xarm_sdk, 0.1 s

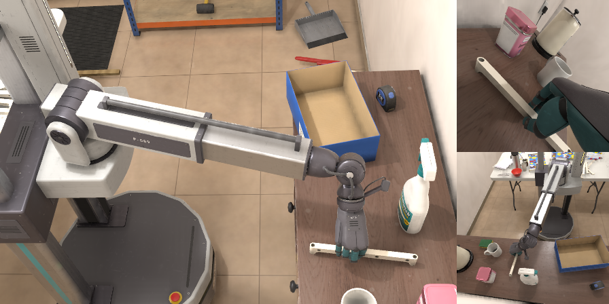R 761 -279 33, -1 0 -100, 4 -100 0, 12, tips 15 33 123, 21 62 123, 4 60 123, -13 56 121, -28 60 108. Camera 582 -917 1278, -10 61 -79, 99 5 -9
arm.set_servo_cartesian([761.4, -278.7, 32.9, 179.9, 0.4, 2.5])
arm.set_gripper_position(113)
arm.move_thumb(15.5, 33.4, 122.9)
arm.move_index(20.9, 61.8, 122.5)
arm.move_middle(4.0, 59.8, 122.7)
arm.move_ring(-12.8, 55.5, 120.5)
arm.move_little(-27.6, 59.7, 107.5)

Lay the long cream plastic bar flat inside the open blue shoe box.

arm.set_servo_cartesian([761.4, -278.7, 32.6, 179.9, 0.4, 2.5])
arm.set_gripper_position(103)
arm.move_thumb(15.5, 34.9, 121.7)
arm.move_index(20.9, 63.6, 122.7)
arm.move_middle(4.1, 56.9, 122.6)
arm.move_ring(-12.6, 56.1, 119.1)
arm.move_little(-27.5, 58.0, 107.5)
